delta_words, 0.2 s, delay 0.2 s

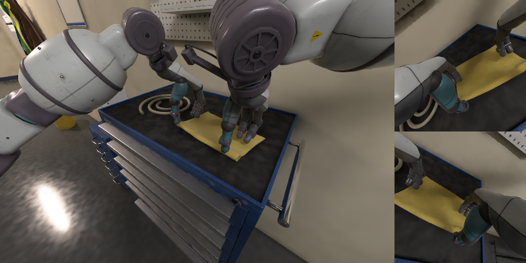R 100 237 297, -12 99 -4, 71 11 70, 62, tips 21 17 153, 30 99 154, 6 99 154. L -33 237 427, -5 99 -12, -71 -11 -70, 63, tips 21 -16 153, 29 -99 154, 6 -100 155. Camera 1244, 0 58 82, 100 0 0

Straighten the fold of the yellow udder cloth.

R right 25 up 7 away 20 tipnear 2 tipleft 2 open 1t500499500m500500500 L right 28 up 8 away 23 tipnear 2 tipleft 2 close 1t500500499i500500500m500500500
